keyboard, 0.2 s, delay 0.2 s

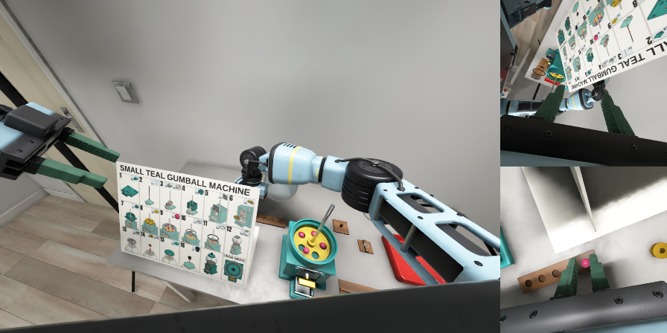R -5 536 347, -8 94 -34, -92 6 39, 20. L -264 203 222, 65 74 17, -25 0 97, 59. Base. Camera 575, 0 67 74, 100 0 0

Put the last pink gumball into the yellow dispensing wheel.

R> d1 f6 w1
